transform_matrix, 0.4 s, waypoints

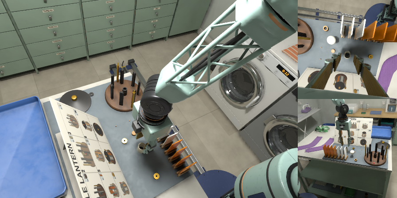R 483 -454 927, -1 0 -100, 0 100 0, 56. Camera 712 -229 1686, -38 -43 -82, -87 48 15
matrix: -1.000 0.003 -0.007 0.483 0.003 1.000 -0.003 -0.454 0.007 -0.003 -1.000 0.927; gripper: 0.056

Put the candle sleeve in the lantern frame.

matrix: -1.000 0.003 -0.002 0.483 0.003 1.000 -0.002 -0.456 0.002 -0.002 -1.000 0.881
